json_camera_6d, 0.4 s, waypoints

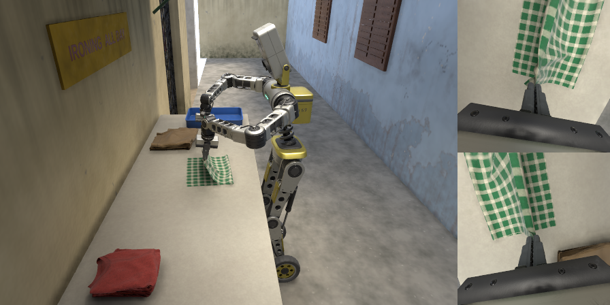R -154 -115 1893, -11 96 28, -99 -7 -15, 2. L -123 22 1623, -14 80 58, 99 7 15, 2. Base. Camera 923, -1 -89 -45
{"right": {"position": [-0.154, -0.115, 1.893], "rotation": [0.126, 0.288, -0.949, -0.986, -0.067, -0.151], "gripper": 0.002}, "left": {"position": [-0.123, 0.022, 1.623], "rotation": [-0.076, -0.594, 0.801, 0.987, 0.070, 0.146], "gripper": 0.002}, "base": [0.000, 0.000, 0.000]}

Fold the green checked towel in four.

{"right": {"position": [-0.193, -0.075, 1.912], "rotation": [0.126, 0.289, -0.949, -0.986, -0.071, -0.152], "gripper": 0.005}, "left": {"position": [-0.162, 0.062, 1.641], "rotation": [-0.077, -0.594, 0.801, 0.986, 0.072, 0.149], "gripper": 0.000}, "base": [0.000, 0.000, 0.000]}
